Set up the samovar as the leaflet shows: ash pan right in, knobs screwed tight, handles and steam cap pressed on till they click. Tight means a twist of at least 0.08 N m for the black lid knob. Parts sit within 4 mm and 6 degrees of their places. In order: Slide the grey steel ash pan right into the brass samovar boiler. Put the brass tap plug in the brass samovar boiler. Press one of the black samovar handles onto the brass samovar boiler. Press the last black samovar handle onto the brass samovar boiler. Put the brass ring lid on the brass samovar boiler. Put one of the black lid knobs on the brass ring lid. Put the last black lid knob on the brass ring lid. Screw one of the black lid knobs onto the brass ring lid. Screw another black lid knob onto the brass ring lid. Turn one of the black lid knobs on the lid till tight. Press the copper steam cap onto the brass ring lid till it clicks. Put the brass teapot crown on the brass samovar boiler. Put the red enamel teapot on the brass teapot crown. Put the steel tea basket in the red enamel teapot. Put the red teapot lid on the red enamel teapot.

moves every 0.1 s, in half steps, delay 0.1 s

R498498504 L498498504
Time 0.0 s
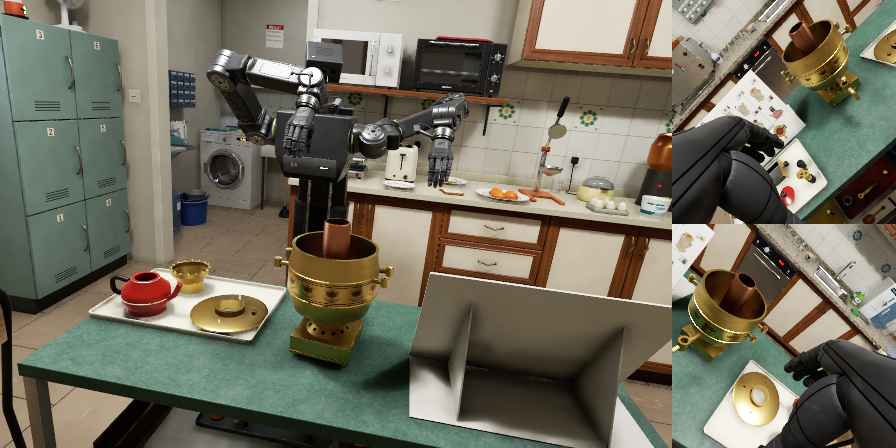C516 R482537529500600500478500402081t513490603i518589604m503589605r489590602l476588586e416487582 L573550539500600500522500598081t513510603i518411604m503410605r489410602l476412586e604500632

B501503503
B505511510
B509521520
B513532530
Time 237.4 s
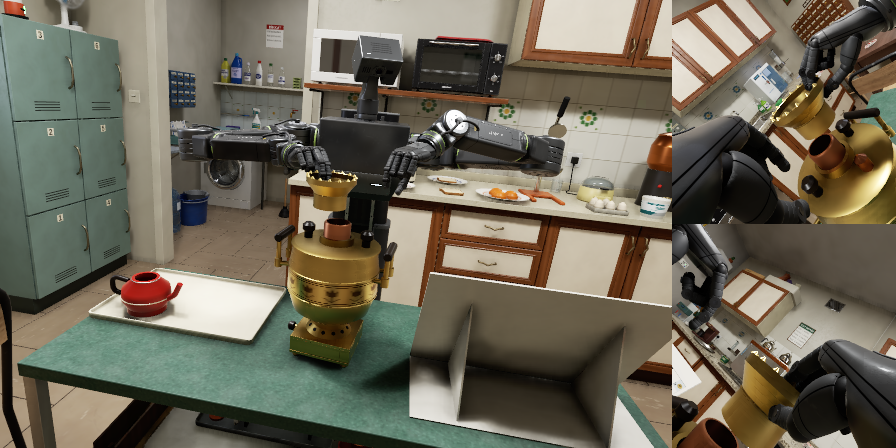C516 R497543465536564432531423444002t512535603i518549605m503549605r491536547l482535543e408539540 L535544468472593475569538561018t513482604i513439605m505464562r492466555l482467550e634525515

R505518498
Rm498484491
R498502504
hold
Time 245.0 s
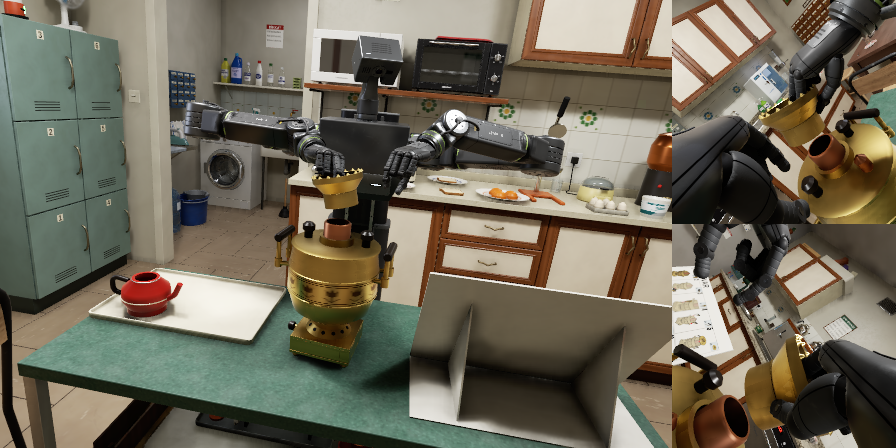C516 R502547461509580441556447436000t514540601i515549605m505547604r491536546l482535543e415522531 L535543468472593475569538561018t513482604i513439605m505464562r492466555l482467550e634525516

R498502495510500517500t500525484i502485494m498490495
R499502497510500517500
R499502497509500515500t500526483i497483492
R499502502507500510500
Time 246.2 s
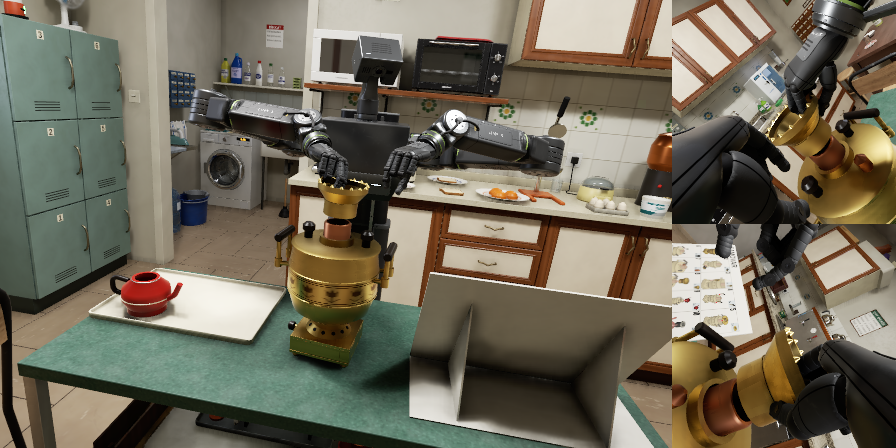C516 R502549460494585448564463433000t513538602i522546605m505549605r491536546l482535543e420515528 L535543468472593475569538561018t513482604i513439605m505464562r492466555l482467550e634525516

Re506500496
R500502504i494484492m500486492
R501504503
R500510504t501528481i495485492m499487493
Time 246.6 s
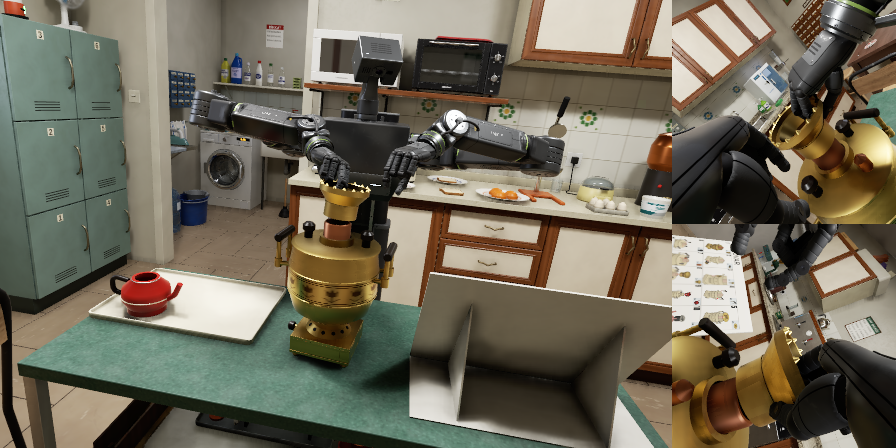C516 R502550460491582444565462434000t513538602i522546605m505549605r491536546l482535543e420515528 L535544468472593475569538561018t513482604i513439605m505464562r492466555l482467550e634525516

R498516504i499487494m497491496
R497516501
R497516501i495485492m498488494
R499518502i499486493m499487493
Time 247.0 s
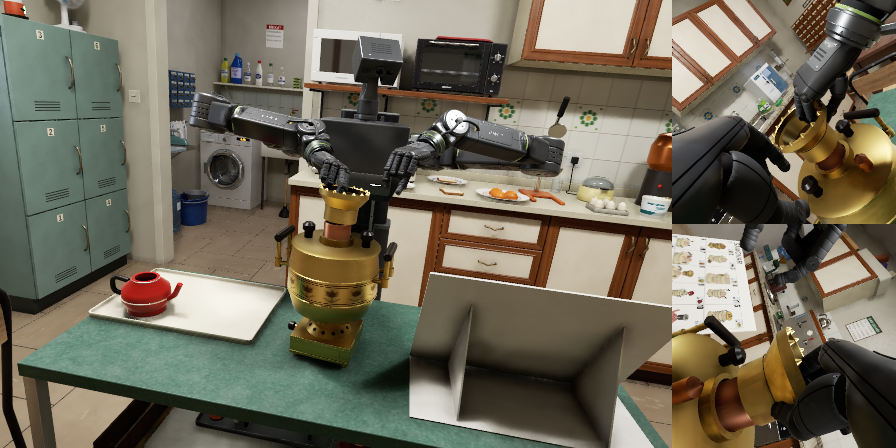C516 R502553460491582444565462434000t512539601i518548605m505549605r491536546l482535543e420517528 L535543468472593475569538561018t513482604i513439605m505464562r492466555l482467550e634525516

R499520502
R501524503500500500500i496484492
R503524503
R502522505
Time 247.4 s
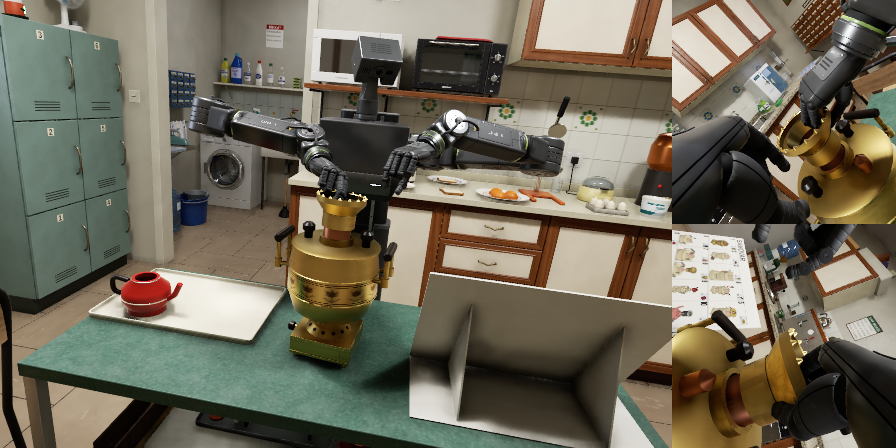C516 R502556460491582444565462434000t512539601i520547605m505549604r491536546l482535543e420519527 L535543468472593475569538561018t513482604i513439605m505464562r492466555l482467550e634525516

R504514506500500500500
hold
hold
hold
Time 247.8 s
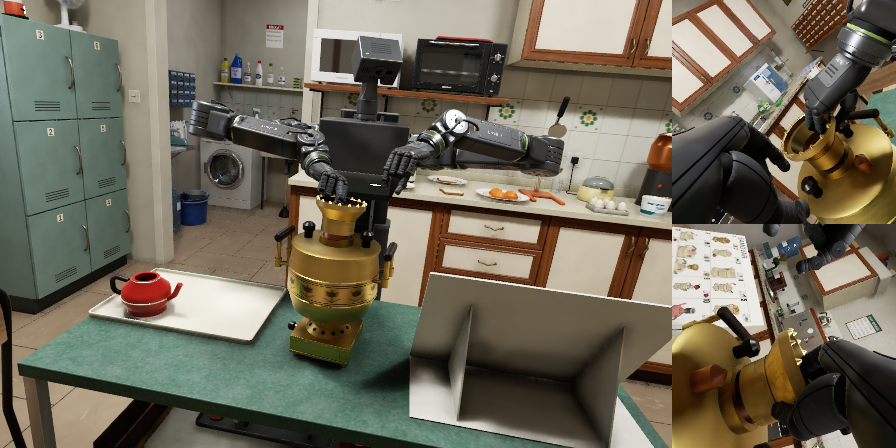C516 R501558460490582443565462434000t512539602i520547605m505549604r491536546l482535543e420521526 L535543469472593475569538561018t513482604i513439605m505464562r492466555l482467550e634525516

R503502503
R501500503t502522487i497488495m500490495
Rt500508497i499496499m500497499
R501500503t500499500i500501500m500501500
Rt500499500i501501500
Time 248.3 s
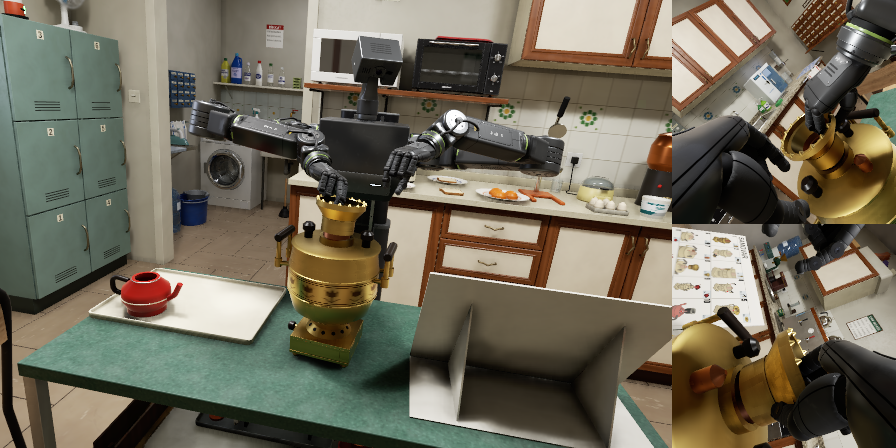C516 R501558460491582444565462434000t512538602i519547605m506549604r491536546l482535543e420521526 L535544468472593475569538561018t513482604i513439605m505464562r492466555l482467550e634525516

R501500503i501502500m499501500
Rt500501499
Rt500499499i500504500m500503500
Rt500492501i500508501m500505500r500500502l500500501
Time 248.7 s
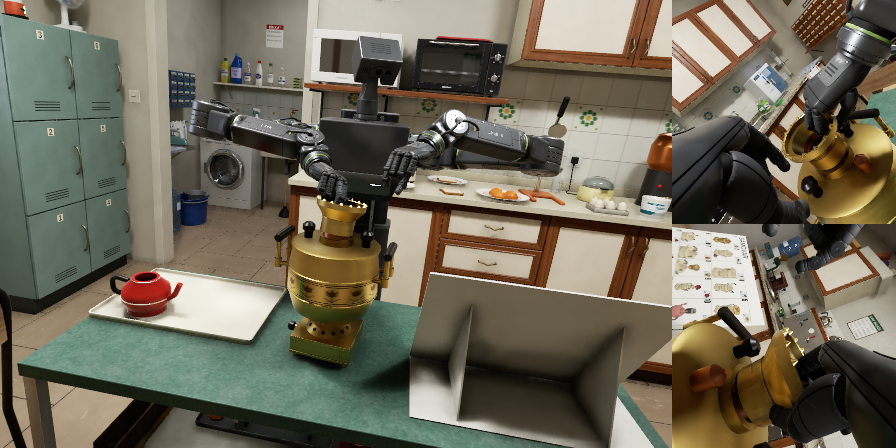C516 R501558460491582444565462434001t512536602i520548605m505550605r491536546l482535543e420521527 L535543468472593475569538561018t513482604i513439605m505464562r492466555l482467550e634525516

Rt501489502i500509501r500499503l500498505
Rt501488502i500509501m500502500r500498506l500499503
Rt501493501i500506500m500502500r500499503
Ri500501500r501498503l501499502
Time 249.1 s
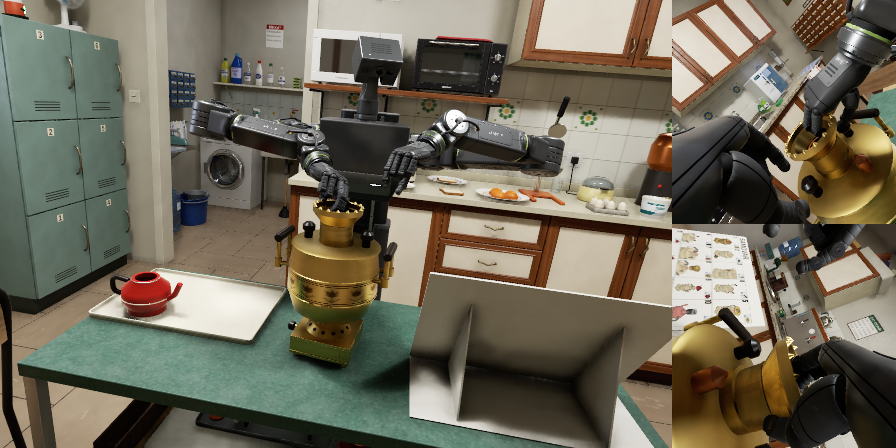C516 R502558460491582444565462434018t512526604i520556605m505555605r491535550l481533546e420521526 L535543469472593475569538561018t513482604i513439605m505464562r492466555l482467550e634525516

Rr501499503l501499503
hold
Ri500499500r500500502
Rr499501502l500500501
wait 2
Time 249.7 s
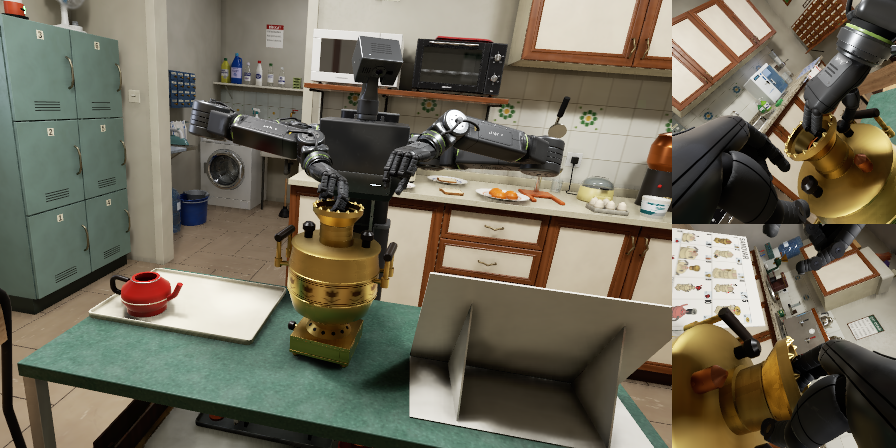C516 R502559460491582444565462434022t513522604i520557605m505556605r492533555l482532549e420521526 L535543468472593475569538561018t513482604i513439605m505464562r492466555l482467550e634525516

Rt500493500i500506500m500507500 L500492500499500502500
Rt500489500i500511500m500511500 L504486495498500504500
L517486481492498507500
L533494466489498510500
L546502451484500517500
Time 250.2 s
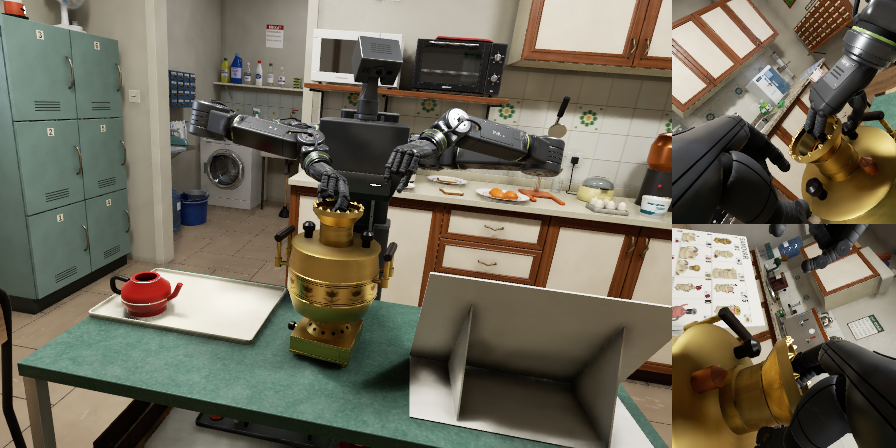C516 R502559460491582444565462434040t513514604i520566605m505566605r491534556l482532550e420521526 L536542467470592474568540561018t513482604i513439605m505464562r492466555l482467550e635525516

R501498503 L557506442479500521500
R500496504 L562508436477500527500
R500492509 L561506437477500527500
R499482517 L555506441479500523500
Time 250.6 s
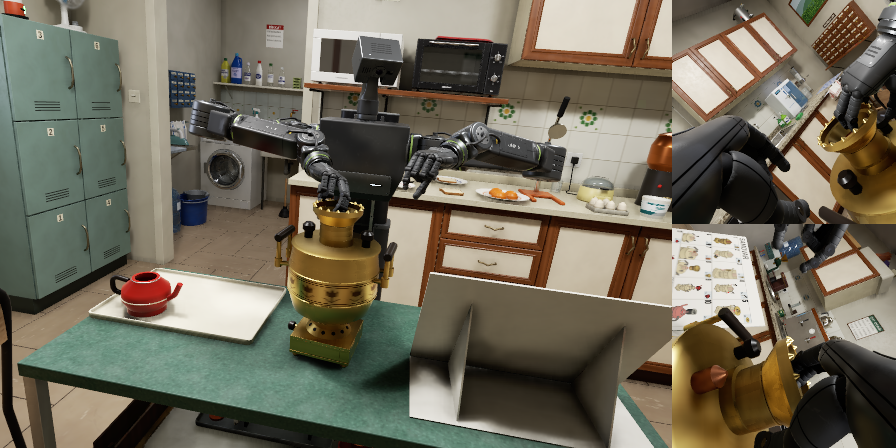C516 R502558460491582444565462434044t513511604i520568605m505567605r491534556l482532550e420521527 L544542457459584464563554556018t513482604i513439605m505464562r492466555l482467550e640530523

R500470524e499476508 L546504451481500518500
R502454534 L533504465487498514500
R499442541t500503500i500497500m500498500 L523502478491498509500
R480436546t500505500i500495500m500496500 L511502490
